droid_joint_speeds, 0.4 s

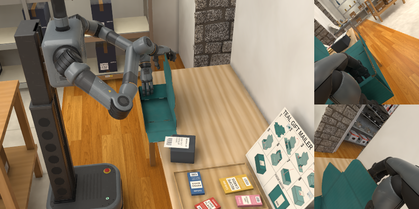R joints 44 41 -48 127 31 -70 44, 530 32 1081, 20 17 -96, 78 57 26, 66, tips 17 5 123, 27 88 125, 6 88 125, -16 88 121. L joints 20 62 -43 118 91 -51 -51, 429 123 848, 0 -14 -99, -3 99 -14, 44, tips 17 -18 124, 26 -78 125, 6 -79 124, -15 -76 121. Torso joints 699. Base. Camera 320 -1680 2021, 8 81 -57, 99 -12 -3

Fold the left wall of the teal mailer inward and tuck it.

[0.00, 0.00, 0.00, 0.00, 0.00, 0.00, 0.00, 0.32, 0.000, 0.000, 0.000, 0.000, 0.000, 0.000, 0.000, 0.000, 0.000, 0.000, 0.000, 0.000, 0.13, -0.03, -0.18, 0.03, -0.38, -0.13, 0.33, 0.66, 0.000, -0.009, -0.002, -0.001, 0.010, -0.003, 0.000, 0.010, 0.000, 0.000, 0.000, 0.000, 0.000, 0.000, 0.000, 0.000]
